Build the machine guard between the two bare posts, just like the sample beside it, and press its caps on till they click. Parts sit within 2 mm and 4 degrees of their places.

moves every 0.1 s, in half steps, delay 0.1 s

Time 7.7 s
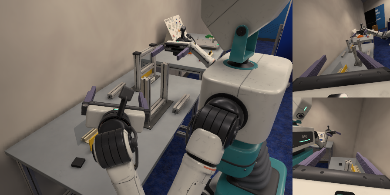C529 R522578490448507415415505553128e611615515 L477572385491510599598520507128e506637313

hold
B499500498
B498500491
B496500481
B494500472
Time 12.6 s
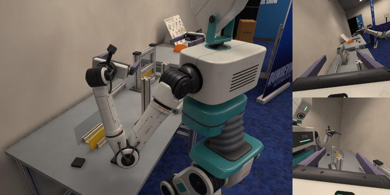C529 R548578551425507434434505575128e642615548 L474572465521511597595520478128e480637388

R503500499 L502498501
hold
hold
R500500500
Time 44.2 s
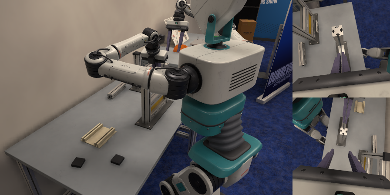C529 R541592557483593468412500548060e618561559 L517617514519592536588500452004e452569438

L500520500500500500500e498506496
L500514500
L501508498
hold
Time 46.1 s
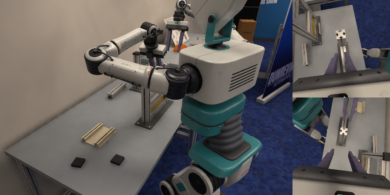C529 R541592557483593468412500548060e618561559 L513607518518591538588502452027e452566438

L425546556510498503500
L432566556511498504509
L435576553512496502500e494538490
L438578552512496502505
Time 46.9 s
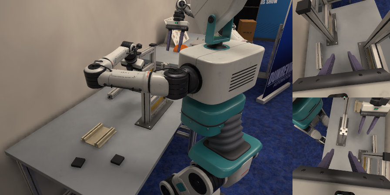C529 R541592557483593468412500548060e618561559 L483633542514585550589511456054e451583437

L428556563510498503500
L425550563510498503503
L423544567510498503500
L423542567508498502504
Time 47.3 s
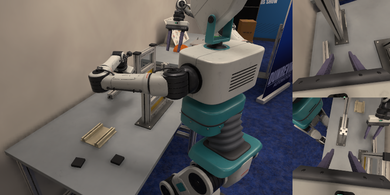C529 R541592557483593468412500548060e618561559 L466645555512582555589515458061e455590444

L423540567508498502500
L433534558507498504500
L450524543505498503500
L471514527
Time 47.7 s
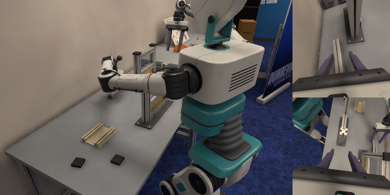C529 R541592557483593468412500548060e618561559 L452652567511580559589518459065e461593454

hold
L498500503502498501504
hold
hold
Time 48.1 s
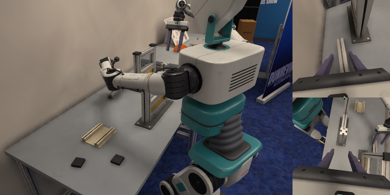C529 R541592557483593468412500548060e618561559 L449654570510579560590519460065e464594458

hold
L502500501499500502504
L500500500499500502497
L502500501500500500500
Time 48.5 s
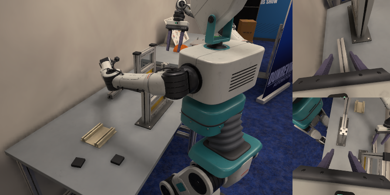C529 R541592557483593468412500548060e618561559 L449654570510579560590519460069e464594458

hold
L500500500
hold
L500502500
L497516501
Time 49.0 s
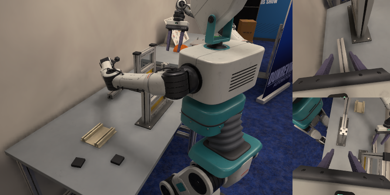C529 R541592557483593468412500548060e618561559 L449654570510579560590519460066e464594458

L496530500
L496542500500498500500
L497546501
L500538500
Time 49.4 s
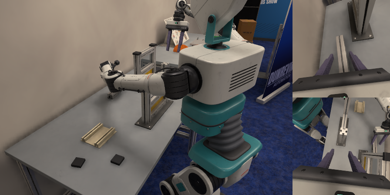C529 R541592557483593468412500548060e618561559 L448662570509580560590519461066e466598460

L500526500
L500512500
L500504500
hold
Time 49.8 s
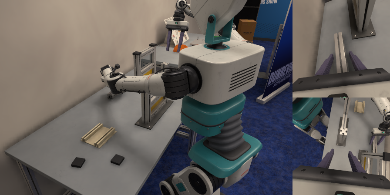C529 R541592557483593468412500548060e618561559 L448666570509579560590519461066e467600460

hold
L500500500500500500460
L500500500500500500460
L500500500500500500460
L500500500500500500460
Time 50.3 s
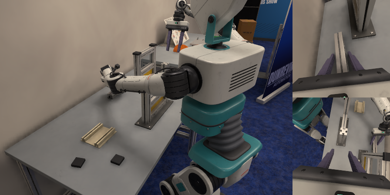C529 R541592557483593468412500548060e618561559 L448666570509579560590519461042e467600460

L500502500500500500490
L501506498500500500490
L501506498500500500490
L499506497500500500490
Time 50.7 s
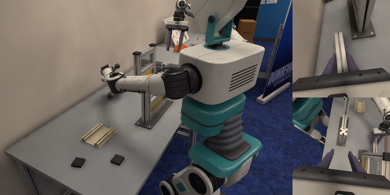C529 R541592557483593468412500548060e618561559 L448665571509579561590519461038e467600460

hold
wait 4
L499486497
L501464494
L511430481499502497500
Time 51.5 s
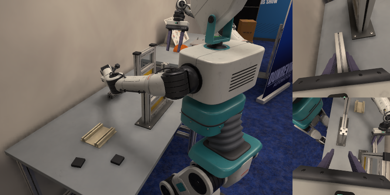C529 R541593557483593468412500548060e618561559 L448665570509579560590519461038e466599459

L522412457
L529410441500502496500
L534414436498504495500
L538416437498504495500
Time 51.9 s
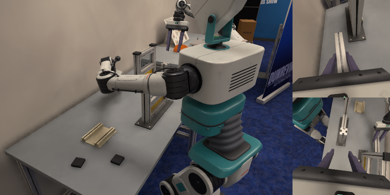C529 R541592557483593468412500548060e618561559 L453647560511580559590517460038e455590444

L544420435498502495500
L547424433498502495500e475460442
L552424433498504495500
L555426435498504495500
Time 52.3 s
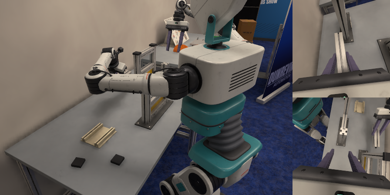C529 R541592557483593468412500548060e618561559 L461632548514580558590514459038e450584434

L560426439498502495500
L565428445498502495500
L570428450498504495500
L573430452497504494500
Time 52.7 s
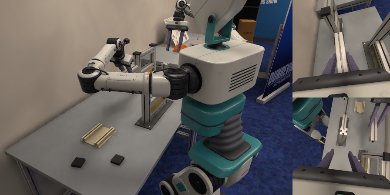C529 R541592557483593468412500548060e618561559 L474618534517581557590511457038e448578424

L577432454497504494500
L579436450498502495500
L579440446499502493500
L577446440499504493500
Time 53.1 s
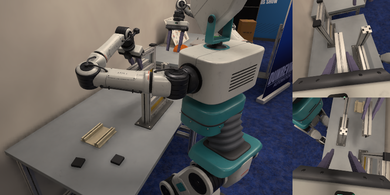C529 R541593557483593468412500548060e618561559 L492602522522581554589506455038e448571421

L577452438498504495500e502470485
L574460438497504494500e502470488
L566472443
L545496461500502496500
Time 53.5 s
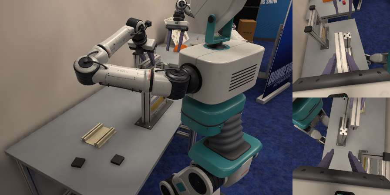C529 R541592557483593468412500548060e618561559 L507594510526581552588502453038e448566419

L522516481
L507514495
hold
hold
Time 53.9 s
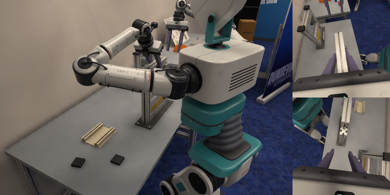C529 R541593557483593468412500548060e618561559 L513596505528581552588500453038e448567417

hold
L500498500
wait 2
L500498500497500501500
L500498500494500503500
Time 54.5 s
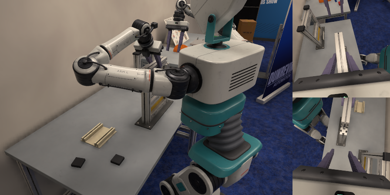C529 R541592557483593468412500548060e618561559 L513596505528581552588500453038e448567417

L500498500
L500500500499500502500
L500506500
L502512501
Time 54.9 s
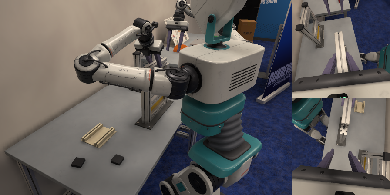C529 R541592557483593468412500548060e618561559 L513597505526583549588500453038e448566419

L501514503
L501514503
L500514500504500498500
L499514497507500495500
